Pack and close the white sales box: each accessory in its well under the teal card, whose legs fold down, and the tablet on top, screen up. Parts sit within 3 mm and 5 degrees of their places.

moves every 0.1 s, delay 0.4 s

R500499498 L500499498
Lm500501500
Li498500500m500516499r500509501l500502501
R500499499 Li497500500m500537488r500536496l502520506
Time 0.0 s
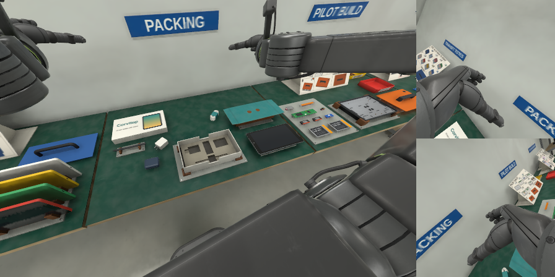C551 R526535371436527572575502566081t513490603i518589604m503589605r489590602l476588586e604518293 L422520336517519597596517479080t513510603i518411604m503411605r489410602l476412586e382525240

Li496500500m501548468r502554473l505545497
Li497500500m502537463r502546457l506552474
L500500499i498500500m502517472r502523461l504535460
Lr501504479
Lm500502494l500501486
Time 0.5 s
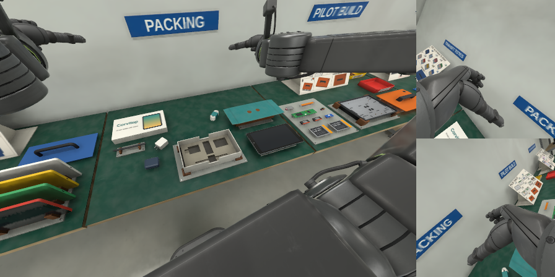C551 R526535371436527572575502566081t513490603i518589604m503589605r489590602l476588586e604518293 L422520336517519597596517479074t513510603i516411604m503436600r489432602l477423590e382525240

Li500501500m500501496r500499495l500499495
L497502508499500500500t500494501i500506501
L492506522498501501500t500489501i500511501
L489515536494501502500t500488501i500508501
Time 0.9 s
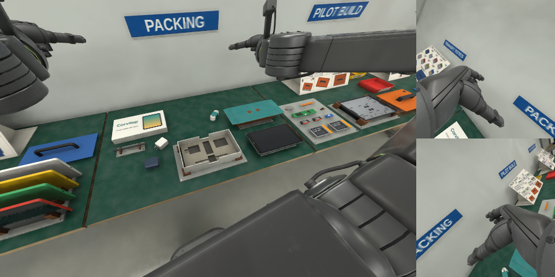C551 R526535371436527572575502566081t513490603i518589604m503589605r489590602l476588586e604518293 L422520336517519597596517479061t513510603i513411604m505463566r492467559l482468553e382525240

L487526545490502503500t500494500i500507500e509506523
L490536547486503505500t500495500i500505500e511505525
L493545545484504506500t500494500i500507500m500500499e512507526
L497551538483504506500t501481499i501519499m500500498r500500498l501500498e512509526
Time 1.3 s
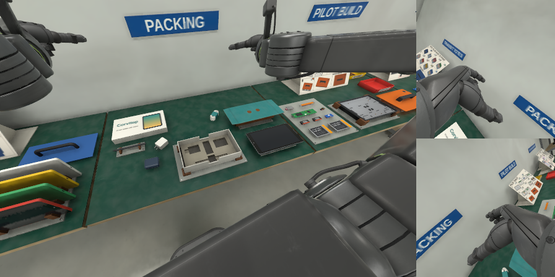C550 R526535371436527572575502566081t513490603i518589604m503589605r489590602l476588586e604518293 L421521340518521596596517479049t513503604i513420605m505464563r491466555l482467550e383526241

L501557532483504506500t500495500i500506500m500500499r500501500l501500500e513511526
L504561525482504506500t499503500i499496500r500500501e513512525
L508563520482504506500t499509500m500500501r500500501e513513524
L511564513482504506500e513514523
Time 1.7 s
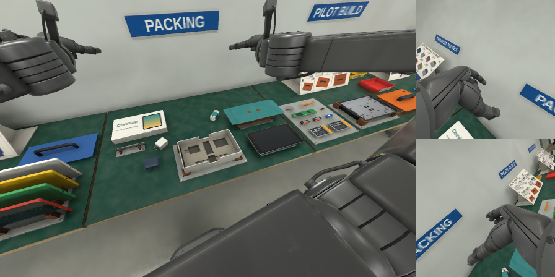C551 R526535371436527572575502566081t513490603i518589604m503589605r489590602l476588586e604518293 L418533355519536591594519473037t513495604i513427605m505464563r491466555l482467550e386528249

L514564507482504506500e513514522
L517564501482504506500e513516521
L520563496482504506500e513515519
L522562490482504506500e513514518
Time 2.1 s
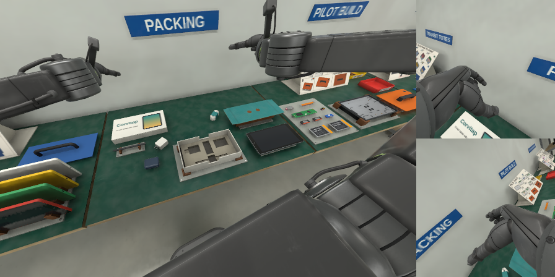C551 R526535371436527572575502566081t513490603i518589604m503589605r489590602l476588586e604518292 L420553364520554582592519465036t512494605i513427605m505464562r492466556l482467550e390531257

L524560486482504506500e513512516
L525558481482504506500
L527556477482504506500
L528553472482504506500
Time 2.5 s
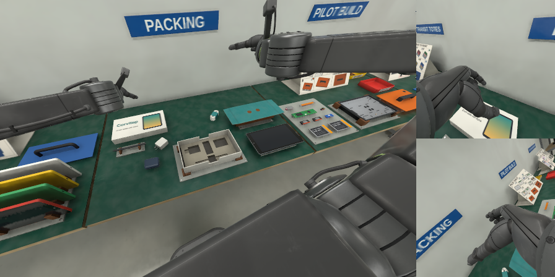C551 R526535371436527572575502566081t513490603i518589604m503589605r489590602l476588586e604518292 L426575364519571568589517457038t512495604i512426605m505464562r492466556l482467550e394536263

L529551469483504505500e514512514
L528546469486503504500e517506515
L525541471490503503500e516501513
L519535478494501502500e515504512
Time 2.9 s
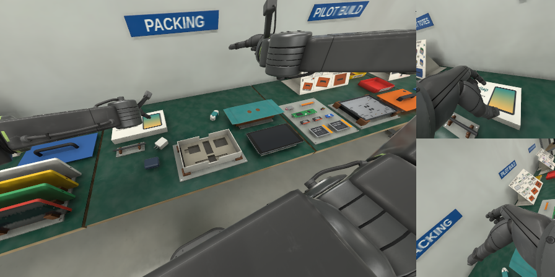C551 R526535371436527572575502566081t513490603i518589604m503589605r489590602l476588586e604518292 L434594358516584552586514450038t512495604i512426605m505464562r492466556l482467550e398540268

L512532487496501501500e512510510
L506524494
L502515498
L501506498500500500500
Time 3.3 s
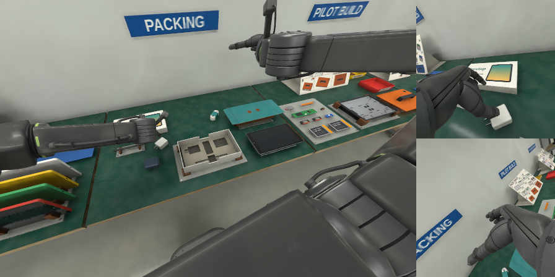C551 R526535371436527572575502566081t513490603i518589604m503589605r489590602l476588586e604518292 L443610348514591539583511445038t512495604i512426605m505464562r492466556l482467550e403543273

hold
hold
hold
hold
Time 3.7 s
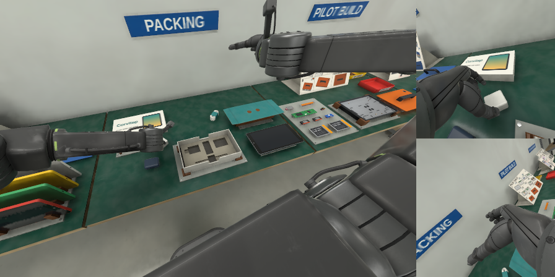C551 R526535371436527572575502566081t513490603i518589604m503589605r489590602l476588586e604518292 L445618346513592536583510445038t512495604i512426605m505464562r492466556l482467550e406546275

hold
L499499499
L499499498
hold
L499499498
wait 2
L500508501
L501517502
L501522503
L501521503
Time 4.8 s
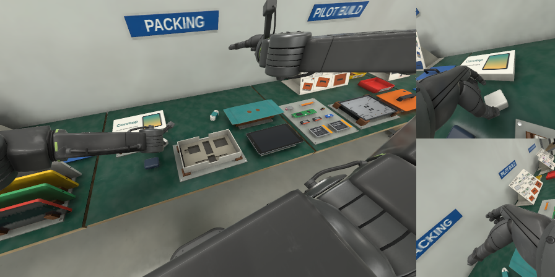C551 R526535371436527572575502566081t513490603i518589604m503589605r489590602l476588586e604518292 L445618346513592536583510445038t512495604i512426605m505464562r492466556l482467550e405546275

L501514502
hold
L500502499
Lt500496500i500503500
